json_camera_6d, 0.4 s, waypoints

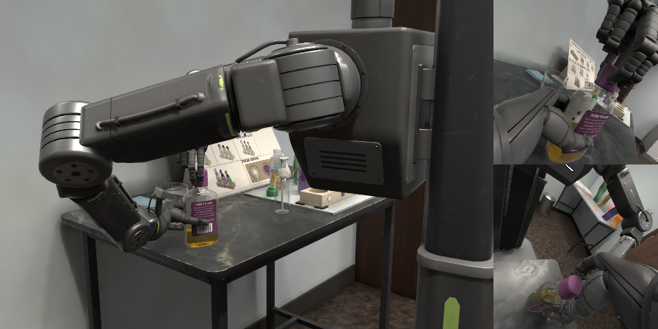R -102 24 1089, 2 98 21, -3 21 -98, 46, tips 12 10 105, 20 68 105, 5 68 105, -8 34 55, -18 33 50. L -104 115 1108, 87 21 45, 38 29 -88, 38, tips 15 -11 105, 18 -63 106, 3 -61 106, -10 -60 102, -23 -56 92. Base. Camera 397, -1 -98 -20
{"right": {"position": [-0.102, 0.024, 1.089], "rotation": [0.999, -0.010, -0.030, -0.027, 0.207, -0.978], "gripper": 0.046, "thumb": [0.012, 0.010, 0.105], "index": [0.020, 0.068, 0.105], "middle": [0.005, 0.068, 0.105], "ring": [-0.008, 0.034, 0.055], "little": [-0.018, 0.033, 0.050]}, "left": {"position": [-0.104, 0.115, 1.108], "rotation": [0.317, -0.932, -0.176, 0.380, 0.295, -0.877], "gripper": 0.038, "thumb": [0.015, -0.011, 0.105], "index": [0.018, -0.063, 0.106], "middle": [0.003, -0.061, 0.106], "ring": [-0.010, -0.060, 0.102], "little": [-0.023, -0.056, 0.092]}, "base": [0.000, 0.000, 0.000]}

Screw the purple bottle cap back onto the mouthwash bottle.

{"right": {"position": [-0.102, 0.023, 1.087], "rotation": [0.782, -0.136, 0.609, 0.623, 0.145, -0.768], "gripper": 0.046, "thumb": [0.012, 0.009, 0.105], "index": [0.020, 0.068, 0.105], "middle": [0.005, 0.068, 0.105], "ring": [-0.008, 0.035, 0.055], "little": [-0.018, 0.033, 0.049]}, "left": {"position": [-0.104, 0.115, 1.108], "rotation": [0.315, -0.933, -0.176, 0.380, 0.294, -0.877], "gripper": 0.023, "thumb": [0.014, -0.041, 0.098], "index": [0.018, -0.048, 0.103], "middle": [0.003, -0.053, 0.104], "ring": [-0.010, -0.058, 0.102], "little": [-0.023, -0.055, 0.092]}, "base": [0.000, 0.000, 0.000]}
